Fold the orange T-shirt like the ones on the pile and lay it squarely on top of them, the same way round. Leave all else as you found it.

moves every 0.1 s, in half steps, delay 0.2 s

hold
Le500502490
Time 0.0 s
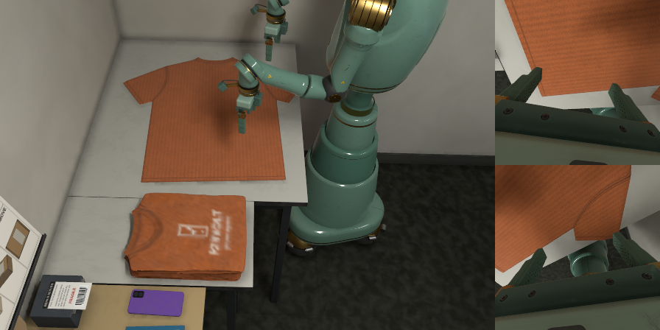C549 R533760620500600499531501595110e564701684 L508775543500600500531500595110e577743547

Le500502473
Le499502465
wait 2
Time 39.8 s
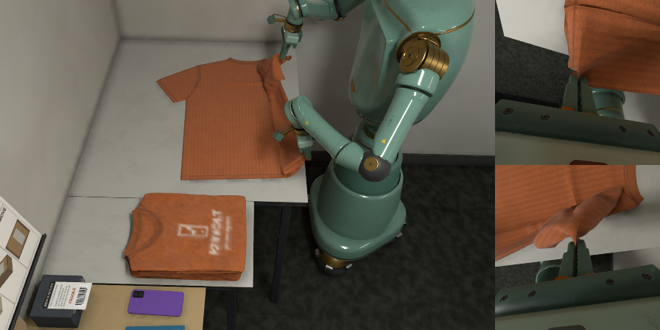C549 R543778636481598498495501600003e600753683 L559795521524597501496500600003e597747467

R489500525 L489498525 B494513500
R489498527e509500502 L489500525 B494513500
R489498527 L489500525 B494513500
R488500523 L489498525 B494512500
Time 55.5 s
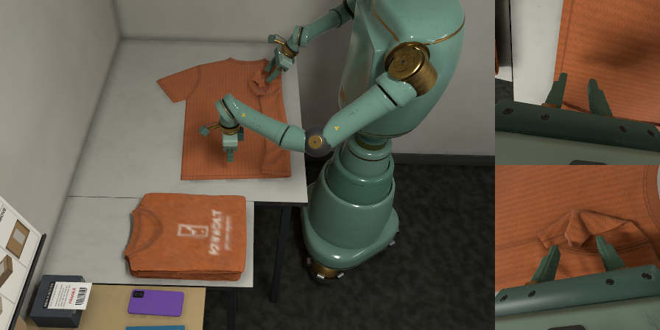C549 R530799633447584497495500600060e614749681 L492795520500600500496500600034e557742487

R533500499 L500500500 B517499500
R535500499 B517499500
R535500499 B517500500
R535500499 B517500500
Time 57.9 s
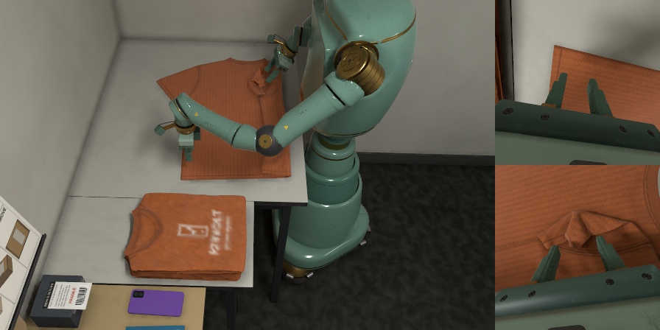C549 R529799633447585497495500600060e603735687 L458795520500600500496500600034e523743487

hold
hold
hold
R496506501
R490514502
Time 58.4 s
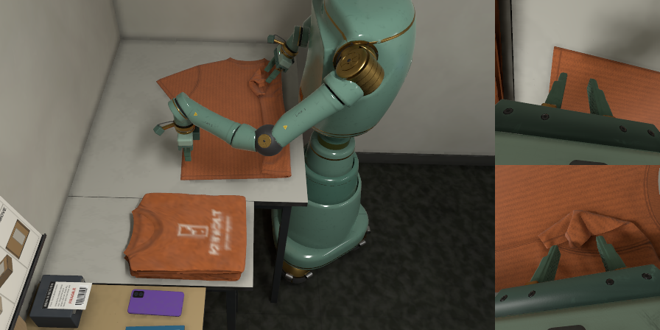C549 R529799632447585497495500600060e603735687 L457795520500600500496500600034e522743487

R488518501
R488522501
R486522501
R484522501
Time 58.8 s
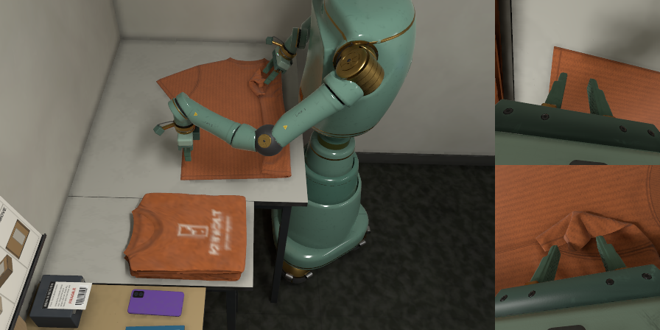C549 R527802633447585497495500600060e602736686 L457795520500600500496500600034e522743487

R488518501
R491514498
R495508497
hold
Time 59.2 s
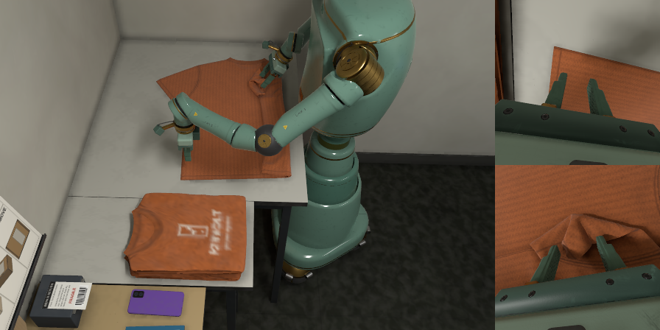C549 R524806633447585497495500600060e600740684 L457795520500600500496500600034e522743487

hold
R500498502500500500485
hold
hold
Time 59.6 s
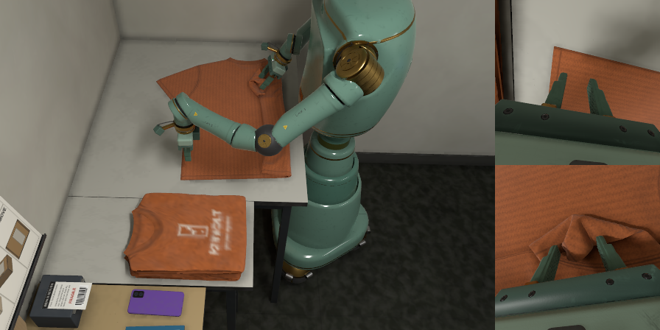C549 R523808632447585497495500600060e600741684 L457795520500600500496500600034e522743487

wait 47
R502500500500500500490
R502500500500500500490
R500500500500500500495
hold
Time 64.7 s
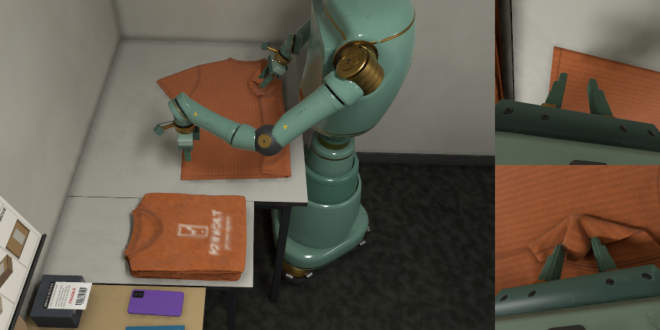C549 R524808633447585497495500600035e600741684 L457795520500600500496500600034e522743487

hold
hold
R502498500500500500490
R502498500500500500490
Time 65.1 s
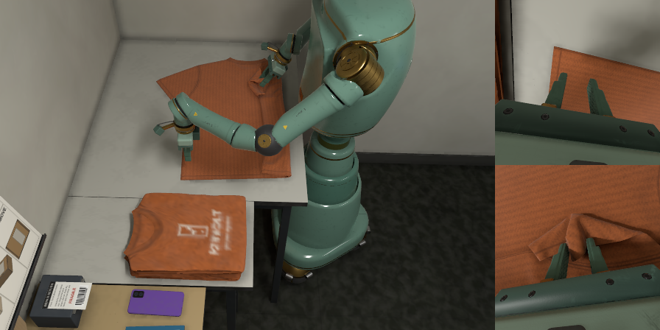C549 R523808633447585497495500600030e600741684 L457795520500600500496500600034e522743487

R500500500500500502495
hold
hold
hold
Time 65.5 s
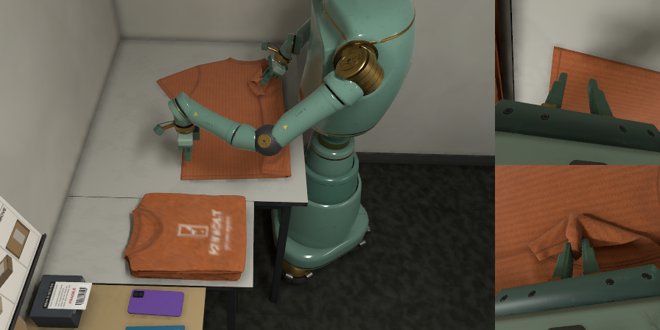C549 R523808633446584497495500600015e600741684 L457795520500600500496500600034e522743487

R500498500500500500492
R500498500500500500492
hold
hold
hold
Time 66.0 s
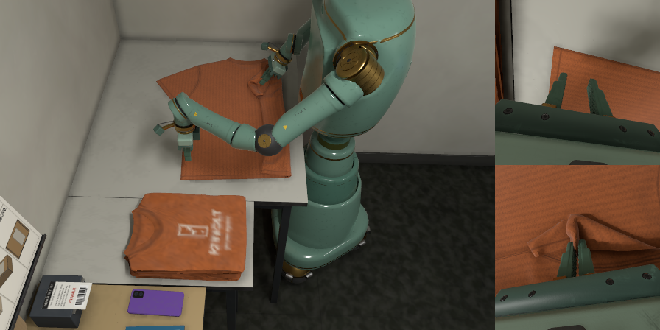C549 R524808633446584497495500600006e600741684 L457795520500600500496500600034e522743487

hold
R502500500
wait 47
R500496500499500496500
R500492500498500492500
R498490500500500492500
R496490501500500490500
R496488501499500488500
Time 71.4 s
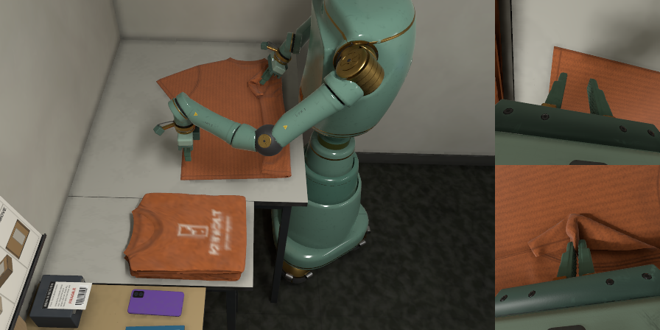C549 R524807633448585497495501600006e599740684 L457795520500600500496500600034e522743487

R496486501501500487500
R496486501501500485500
R494484499501500484500
R492484500500500482500
